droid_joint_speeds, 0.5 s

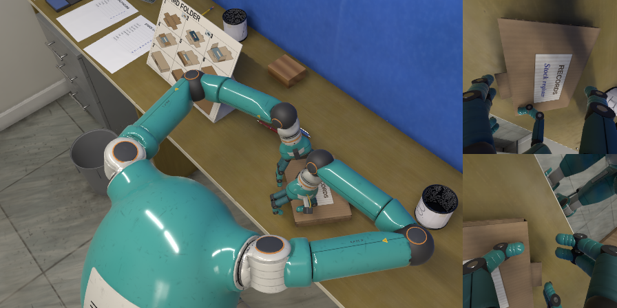R joints 98 73 -64 131 104 -79 -57, 345 -120 44, -24 23 -95, -69 64 33, 44, tips 0 -31 130, 12 30 131, -12 30 131. L joints 114 37 -68 101 -92 77 43, 462 -96 78, 3 -32 -95, 70 -67 25, 126, tips 0 81 142, 12 -79 144, -12 -79 144. Torso joints 331. Base. Camera -272 -508 1302, 43 42 -80, 62 -78 -7

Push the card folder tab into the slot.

[0.00, 0.00, 0.00, 0.00, 0.00, 0.00, 0.00, 0.63, 0.000, 0.000, 0.000, 0.000, 0.000, 0.000, 0.000, 0.000, 0.000, -0.14, 0.13, 0.08, 0.29, -0.12, -0.22, 0.12, 0.07, 0.000, -0.021, 0.004, 0.000, 0.023, 0.005, 0.000, 0.023, 0.004, 0.000, 0.000, 0.000, 0.000]
